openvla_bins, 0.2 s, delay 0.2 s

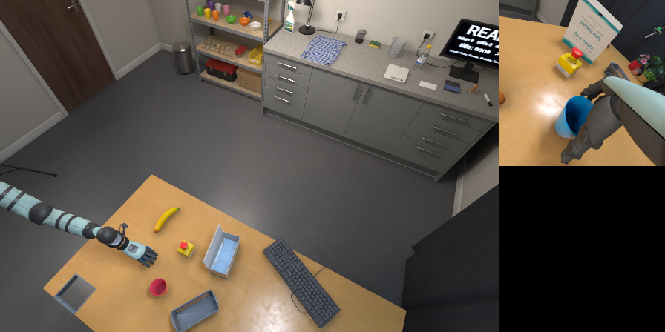R -535 449 1371, 0 59 81, 96 22 -16, 96, tips 15 -12 123, 26 106 124, 5 106 125, -16 107 122, -40 102 103. Base. Camera 1442, 0 -59 -80

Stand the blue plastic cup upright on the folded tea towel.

128 128 128 128 128 128 255 128 130 128 128 128 128 128 127 127 128 127 128 128 128 129 128 128 128
